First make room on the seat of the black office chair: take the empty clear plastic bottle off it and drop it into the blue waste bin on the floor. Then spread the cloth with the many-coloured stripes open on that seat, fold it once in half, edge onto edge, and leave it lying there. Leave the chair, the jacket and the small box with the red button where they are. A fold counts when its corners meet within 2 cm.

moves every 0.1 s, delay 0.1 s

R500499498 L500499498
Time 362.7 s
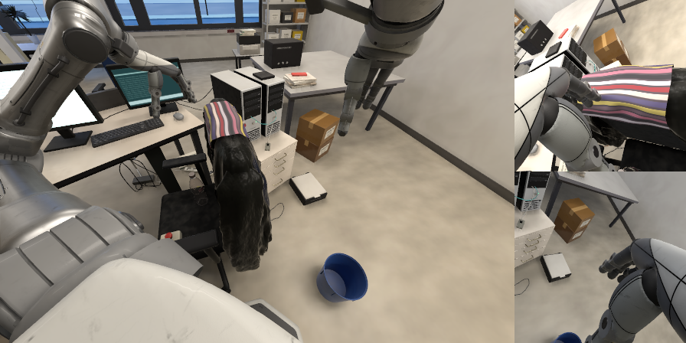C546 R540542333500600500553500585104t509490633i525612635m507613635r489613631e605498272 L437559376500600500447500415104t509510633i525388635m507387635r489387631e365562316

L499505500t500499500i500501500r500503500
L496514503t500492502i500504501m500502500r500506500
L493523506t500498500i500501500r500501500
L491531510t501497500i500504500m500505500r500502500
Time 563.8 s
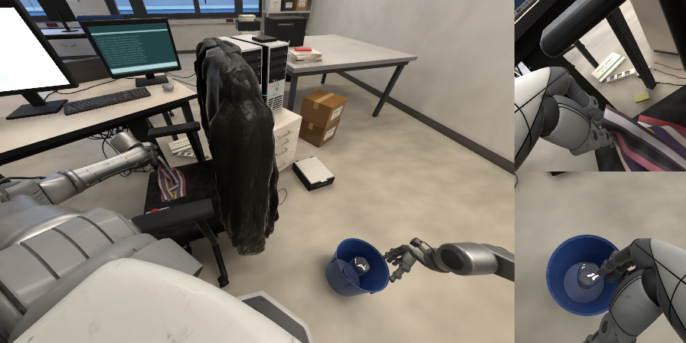C546 R618677301454586477553547571091t510497634i525605636m507605636r489605632e644567228 L366652418499600505530505405000t517459635i525445636m506446636r489448632e363582304

L495497495503500487500t503478492
L494497495504501485500t503478492
L494497495505501484500t503478492e495490495
L494497495504500484500t503478492
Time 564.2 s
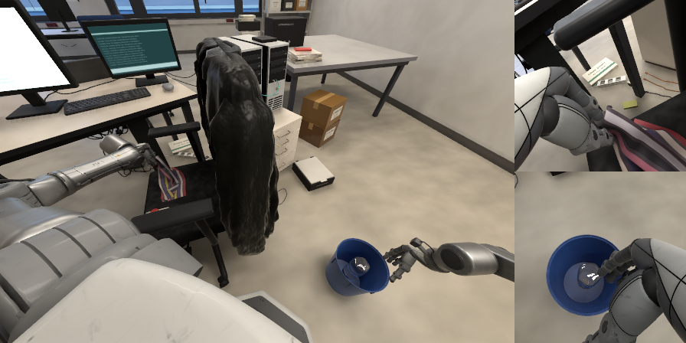C546 R618677301454586477553547571091t510497634i525605636m507605636r489605632e644567228 L365651416517598510530505405000t517459635i525445636m506446636r489448632e361581301

L494497495504500485500t503478492
L493497496504500485500t503478492
L493497496504500485500t503478492
L495498496504500484500t503478492
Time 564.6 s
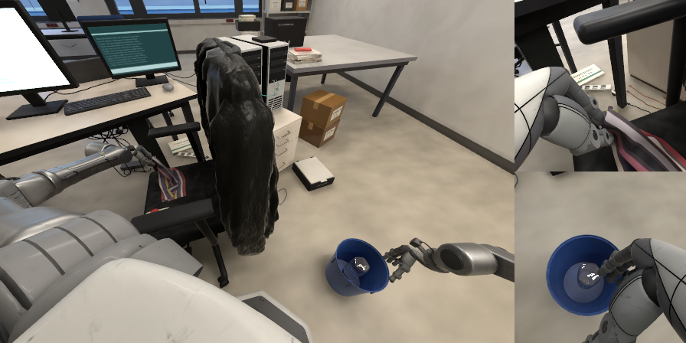C546 R618677301454586477553547571091t510497634i525605636m507605636r489605632e644567228 L363651415539591516531503405000t517459635i525445636m506446636r489448632e359578300

L495498495504500484500t503478492
L495498495505501485500t503478492
L495499495504501485500t503478492
L496499495504501484500t503478492
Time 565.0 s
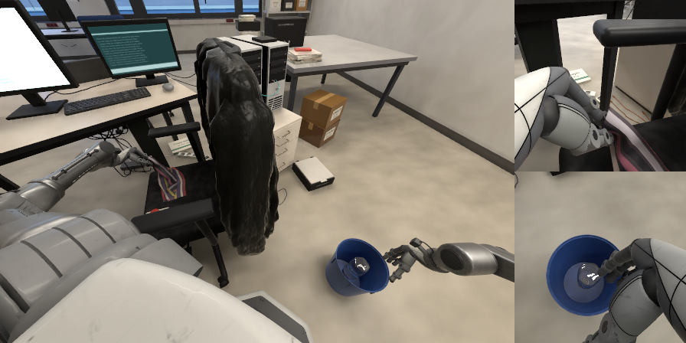C546 R618677301454586477553547571091t510497634i525605636m507605636r489605632e644567228 L361650414559578522531502405000t517459635i525445636m506446636r489448632e362588297

L496499495504500484500t503478492
L496499495504500485500t503478492
L496499496504501486500t503478492
L497499497503501488500t503478492
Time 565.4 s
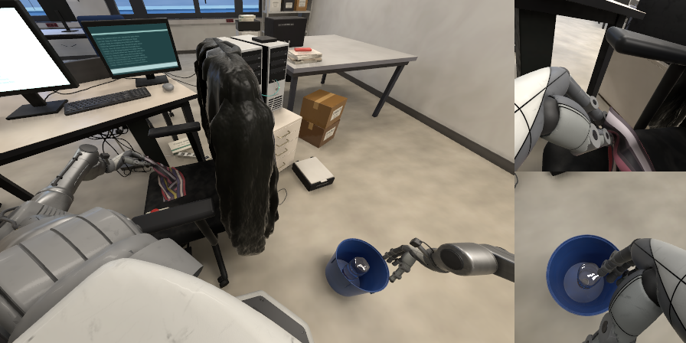C546 R618677301454586477553547571091t510497634i525605636m507605636r489605632e644567228 L360649412576560525531501405000t517459635i525445636m506446636r489448632e368597300

L499499498502500493500t503478492
Lt503478492
Lt503478492
Lt503478492
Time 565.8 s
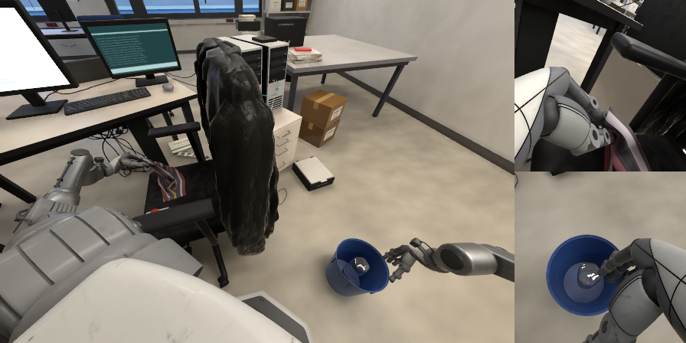C546 R618677301454586477553547571091t510497634i525605636m507605636r489605632e644567228 L359649411582550527531500405000t517459635i525445636m506446636r489448632e371600304

L500499499t503478492
Lt503478492
Lt502478492
Lt502478492
Lt502478492
Lt502478492
Lt502478492
Lt502478492
Lt502478492
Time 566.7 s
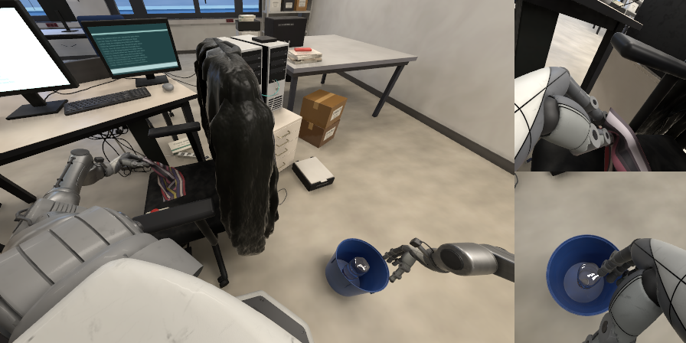C546 R618677301454586477553547571091t510497634i525605636m507605636r489605632e644567228 L359649411582550527531500405000t517459635i525445636m506446636r489448632e371600304

Lt502478492
Lt502478492
Lt502478492
Lt502479492
Lt502479492
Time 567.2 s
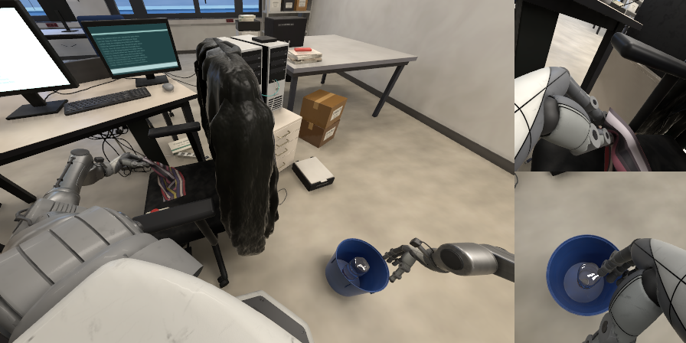C546 R618677301454586477553547571091t510497634i525605636m507605636r489605632e644567228 L359649411582550527531500405000t517459635i525445636m506446636r489448632e371600304

Lt502478492
Lt502479492
Lt502479492
Lt502479492
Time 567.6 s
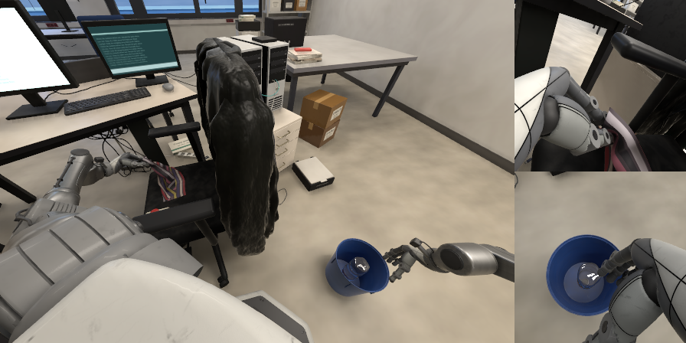C546 R618677301454586477553547571091t510497634i525605636m507605636r489605632e644567228 L359649411582550527531500405000t517459635i526445636m506446636r489448632e371600304

Lt502479492
Lt502479492
Lt502479492
Lt502479492
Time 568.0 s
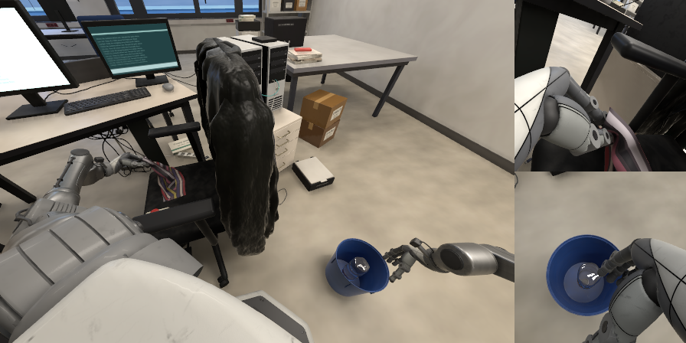C546 R618677301454586477553547571091t510497634i525605636m507605636r489605632e644567228 L359649411582550527531500405000t517459635i525445636m506446636r489448632e371600304

Lt502479492
Lt502479492
Lt502479492
Lt502479492
Lt502479492
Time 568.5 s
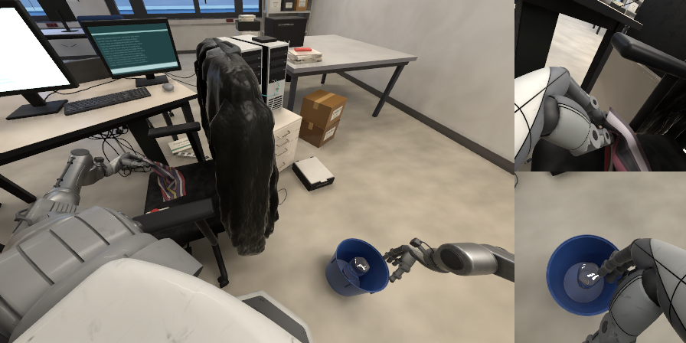C546 R618677301454586477553547571091t510497634i525605636m507605636r489605632e644567228 L359649411582550527531500405000t517459635i525445636m506446636r489448632e371600304

Lt502479492
Lt502479492
Lt502479492
Lt502479492
Lt502479492
Lt502479492
